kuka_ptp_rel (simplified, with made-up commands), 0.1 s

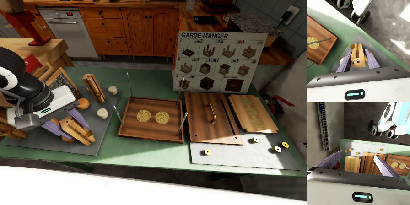R joints 36 107 -3 123 121 -109 32, 260 -404 294, 0 0 -100, 0 100 0, 128. L joints 106 82 -104 141 -86 90 -75, 285 297 115, 0 0 -100, -72 69 0, 50. Torso joints 355. Base. Head 6 53. Camera 144 7 496, 60 6 -80, 10 -99 0

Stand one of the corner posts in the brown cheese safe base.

L: PTP_REL {A1 -0.03, A2 0.03, A3 0.00, A4 0.01, A5 -0.04, A6 -0.05, A7 -0.01}
L: GRIP(25.7)
